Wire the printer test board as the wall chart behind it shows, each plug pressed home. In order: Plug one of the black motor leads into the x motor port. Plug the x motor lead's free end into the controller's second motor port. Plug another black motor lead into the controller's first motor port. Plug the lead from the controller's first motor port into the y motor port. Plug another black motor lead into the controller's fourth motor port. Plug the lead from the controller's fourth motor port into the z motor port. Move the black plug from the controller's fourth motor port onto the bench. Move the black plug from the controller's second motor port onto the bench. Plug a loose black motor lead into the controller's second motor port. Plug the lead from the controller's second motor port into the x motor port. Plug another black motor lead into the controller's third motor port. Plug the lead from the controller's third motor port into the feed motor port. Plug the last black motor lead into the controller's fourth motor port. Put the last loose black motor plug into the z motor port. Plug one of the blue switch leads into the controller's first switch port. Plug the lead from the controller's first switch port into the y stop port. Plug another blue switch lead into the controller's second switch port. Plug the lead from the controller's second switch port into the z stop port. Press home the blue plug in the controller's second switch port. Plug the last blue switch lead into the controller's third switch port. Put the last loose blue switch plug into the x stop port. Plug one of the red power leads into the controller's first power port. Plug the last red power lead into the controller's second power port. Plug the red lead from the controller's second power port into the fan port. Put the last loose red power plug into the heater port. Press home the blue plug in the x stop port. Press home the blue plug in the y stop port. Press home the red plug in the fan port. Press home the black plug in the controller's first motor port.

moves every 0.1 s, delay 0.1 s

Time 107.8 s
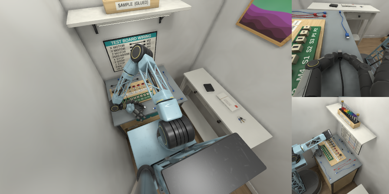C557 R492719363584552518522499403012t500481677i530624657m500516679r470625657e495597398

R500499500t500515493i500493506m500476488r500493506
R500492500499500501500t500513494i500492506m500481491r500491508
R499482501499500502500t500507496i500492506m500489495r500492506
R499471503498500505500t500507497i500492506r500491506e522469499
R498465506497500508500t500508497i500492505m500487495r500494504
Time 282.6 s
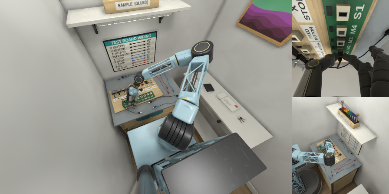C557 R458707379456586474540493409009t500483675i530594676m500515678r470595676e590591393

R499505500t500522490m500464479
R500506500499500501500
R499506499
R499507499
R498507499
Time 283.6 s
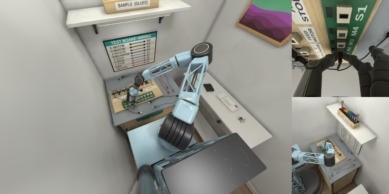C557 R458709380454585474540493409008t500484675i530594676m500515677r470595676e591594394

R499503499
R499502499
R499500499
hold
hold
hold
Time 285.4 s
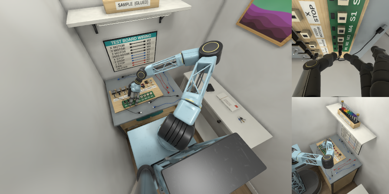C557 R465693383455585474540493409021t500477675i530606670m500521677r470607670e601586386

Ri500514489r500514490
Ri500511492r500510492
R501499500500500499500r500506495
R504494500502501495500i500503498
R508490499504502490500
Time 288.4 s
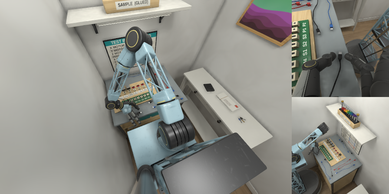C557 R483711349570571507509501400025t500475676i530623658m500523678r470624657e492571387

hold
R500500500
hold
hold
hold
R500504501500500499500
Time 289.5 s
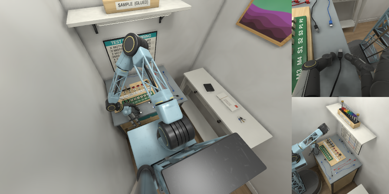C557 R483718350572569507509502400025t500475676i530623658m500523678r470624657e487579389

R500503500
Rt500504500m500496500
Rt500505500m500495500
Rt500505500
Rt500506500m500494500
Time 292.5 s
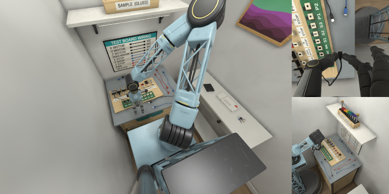C557 R482686361502600501523501403009t500483676i530598675m500514678r470594676e559534370

R493489510497496516500
R493490511497496515500i500498501
R492490513496497515500
R489490516496497515500
R486490517495496516500
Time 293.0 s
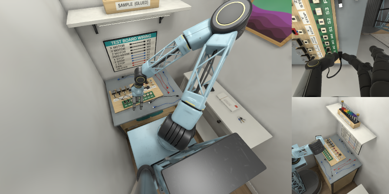C557 R478680367476597494528501404009t500483676i530596676m500514678r470594676e583541367

R483491520495496515500e547553514
R480490523495497515500
R477489525495497515500
R475490526495496515500
R473492527494496515500
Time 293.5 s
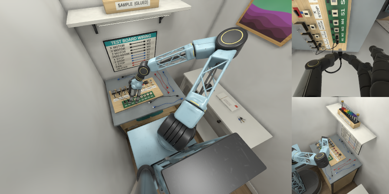C557 R467674378453587484534501406009t500483676i530595676m500514678r470594676e604566374

R471494527494497515500
R471496527496498512500
R473499526498499508500
R473501525499499504500
R472504524500500502500t500517493i500499500m500473487
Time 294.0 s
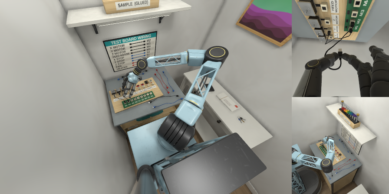C557 R452672391438574475539501408009t500483676i530595676m500514678r470594676e607594385

R470505524500501502500
R470506523
R473506522
R475506521500500501500e477514514
R480505517
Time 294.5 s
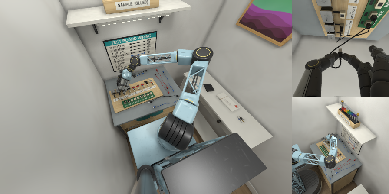C557 R438675403437573474539501408009t500483676i530594677m500515678r470594676e593601394

R485504513501501501500
R491501508501501501500
hold
hold
hold
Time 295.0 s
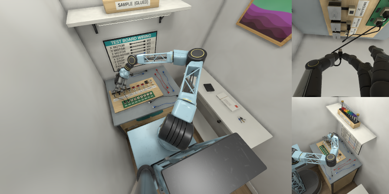C557 R432676408436572474539501408008t500483675i530594677m500515678r470594676e587605398

R501499500
R507501500501501498500
R515503499501501496500
R525505498500502494500
R534508497500502492500
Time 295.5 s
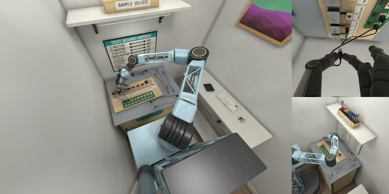C557 R436677408438574475538501407008t500483676i530594677m500515678r470594676e588602397

R538509496500502490500e516480488
R538510496500502490500
R537509498502500488500
R536508501505498487500
R534506501507496486500
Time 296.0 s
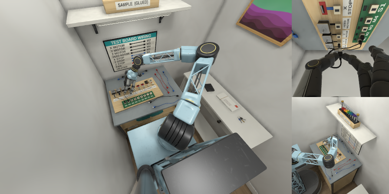C557 R457682407453586479535497406008t500483676i530594676m500515678r470594676e595588390

R533508502507496486500
R535508504507496485500
R536508504507496485500
R537507503507496486500e493471491
R536507503507497486500
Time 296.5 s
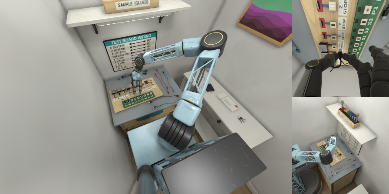C557 R476687409476596489541499409008t500483676i530594676m500515678r470594676e593572384

R532507505506497487500
R525506506506497489500
R518504505504498492500
R513502503503499494500e495493498
R507501502
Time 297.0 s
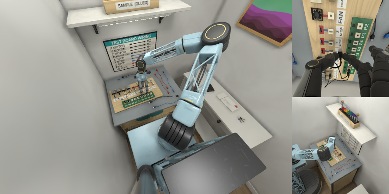C557 R488690411492600496544500410008t500483676i530594676m500515678r470594676e589564382

hold
hold
hold
R505502504501499497500
R511504508503498495500
R516507513506497492500
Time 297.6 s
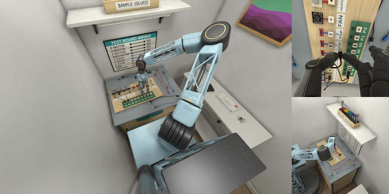C557 R491691413496600498546500411008t500483676i530594676m500515678r470594676e588563382

R519509516508496489500
R517509517509495487500
R513507516509495487500e473490505
R508505514510495487500
R504505513510496487500
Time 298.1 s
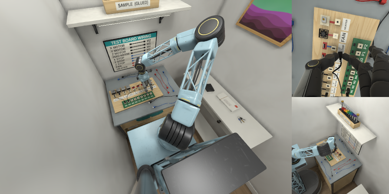C557 R499694420513599510552502415008t500483676i530594676m500515678r470594676e579558383

R500504512510496487500
R497503511509495488500e466499509
R493501511506494491500
R488500513504494495500
R478499517501494499500
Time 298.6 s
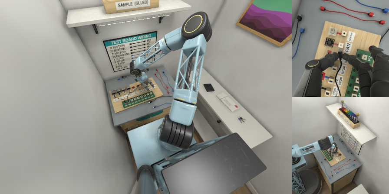C557 R499696428531591527561503421008t500483676i530594676m500515678r470594676e561556387

R469499521498493501500e488513511
R462499522497493503500
R461499520497494504500
R460496515495495506500e492516510
R460495511492498508500
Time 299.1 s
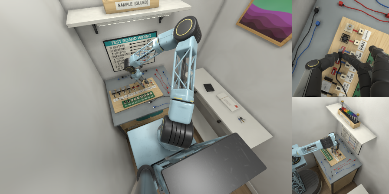C557 R483696437525593527569502428008t500483676i530594676m500515678r470594676e555562392

R461496510489499510500
R458496509489500511500e499526513
R458496506489500511500
R461497502489500511500
R466497498489501511500
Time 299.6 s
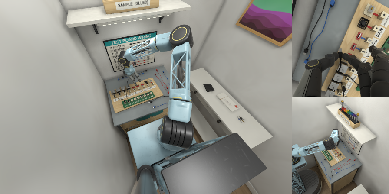C557 R462693441510599510570500428008t500483676i530594676m500515678r470594676e553574398

R471497495489503511500
R476498494489505511500e508526508
R478499494489506511500
R479499494490506511500
R479499493490506511500
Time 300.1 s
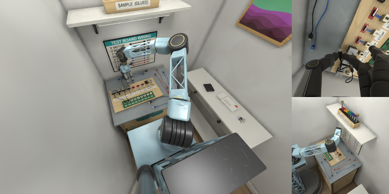C557 R445692438489599489565498424008t500483676i530594676m500515678r470594676e554588403

R479499490489505512500
R478500488489504512500
R477500486489502512500e509533505
R477501483490500512500
R480502484491500511500
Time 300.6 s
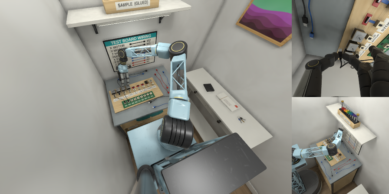C557 R433691432470591472560496420008t500483676i530594676m500515678r470594676e557602406

R482500486492500510500
R486500489494500507500
R490500493496500505500
R495500496
hold
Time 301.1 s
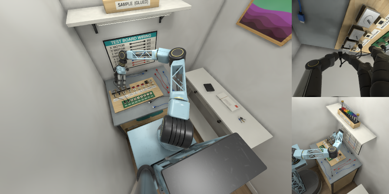C557 R425691426459583463561495421008t500483676i530594676m500515678r470594676e558610407

hold
R500500500499500501500
hold
R500500500500500500500
hold
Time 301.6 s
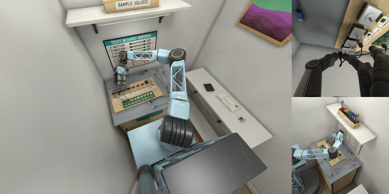C557 R425691425457582462561495421008t500483676i530594676m500515678r470594676e559611407

hold
hold
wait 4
R498500496499501501500
R494500491499503501500
R491501485498504502500
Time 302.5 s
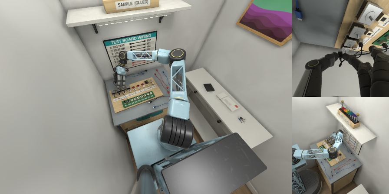C557 R424691424456582462559494420008t500483676i530594676m500515678r470594676e559611407

R488501481498505503500
R489502480497506503500
R490502479497507503500e508504499
R493503478498507503500
R496504477499508502500
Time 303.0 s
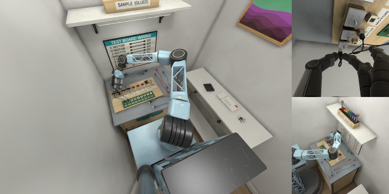C557 R418693413449578464551494414008t500483676i530594677m500515678r470594676e562612406

R499504476499509501500
R501504475500509501500
R504505476500508500500
R506506477500507500500
R507509479500506500500
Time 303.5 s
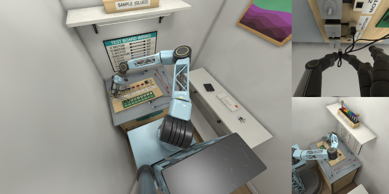C557 R419695403444578471538494408008t500483676i530594677m500515678r470594676e565605405

R506511481500505500500e505491498
R505512485
R504513490500501500500
R503512494
R502508496
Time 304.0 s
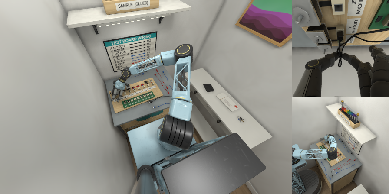C557 R421702395442577475532494406008t500483676i530594677m500515678r470594676e567601404

R502505498
hold
hold
hold
R501501500
R502502501
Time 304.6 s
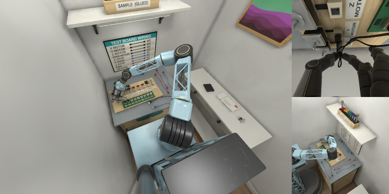C557 R422704394442577475532494406008t500483676i530594677m500515678r470594676e567602404

R505502502
R508502503
R510502503
R510502503
R508502503
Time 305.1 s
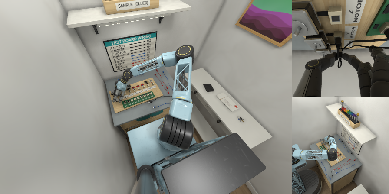C557 R425705395442577475532494406008t500483676i530594677m500515678r470594676e570603403

R506501502
R504501501
hold
R497499499
R492498498
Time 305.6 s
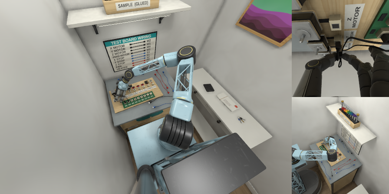C557 R427705396442577475532494406008t500483676i530594677m500515678r470594676e572604403

R489497497
R488497497
R490498498
R493499498
R497499499
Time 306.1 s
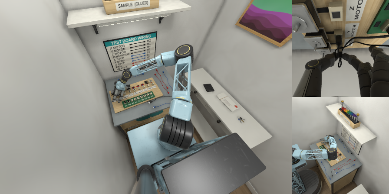C557 R422704395442578475532494406008t500483676i530594677m500515678r470594676e568602404

hold
hold
hold
R496499498
R492498496500500499500
R490499495
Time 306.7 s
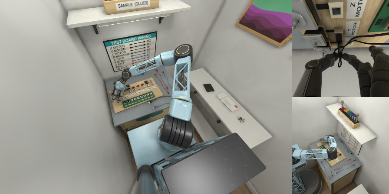C557 R421704394442577475532494406008t500483676i530594677m500515678r470594676e566602404

R491502496
R495504498
R498504499
R502503501
R506501503501500500500
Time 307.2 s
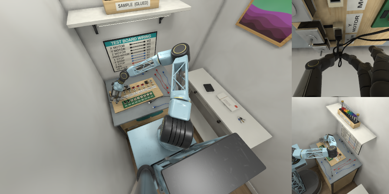C557 R418705393443578475532494406008t500483676i530594677m500515678r470594676e562601405

R508500504502501497500
R509499502503501493500
R507499501504502489500
R507499501505502487500
R508499501506502486500
